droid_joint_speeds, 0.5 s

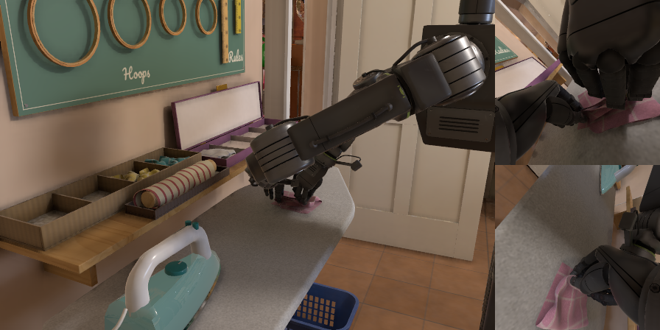R joints 69 30 -108 117 27 -62 30, 407 -23 914, 28 -31 -91, 37 91 -19, 0, tips 12 38 103, 17 47 106, 4 45 105, -11 41 102, -23 42 92. L joints 60 30 -95 84 110 -18 -51, 493 -29 901, 6 -34 -94, -27 90 -34, 0, tips 12 -32 106, 17 -44 106, 5 -42 107, -11 -39 102, -23 -40 92. Torso joints 836. Base. Camera -9 1013 1366, 48 -82 -30, -86 -50 0

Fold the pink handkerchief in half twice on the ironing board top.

[0.00, 0.00, 0.00, 0.00, 0.00, 0.00, 0.00, 1.00, 0.000, 0.000, 0.000, 0.000, 0.000, 0.000, 0.000, 0.000, 0.000, 0.000, 0.000, 0.000, 0.000, 0.000, 0.000, 0.05, 0.07, -0.08, 0.13, -0.07, 0.08, 0.10, 1.00, 0.000, 0.000, 0.000, 0.000, 0.000, 0.000, 0.000, 0.000, 0.000, 0.000, 0.000, 0.000, 0.000, 0.000, 0.000, 0.000, 0.000, 0.000, 0.000]
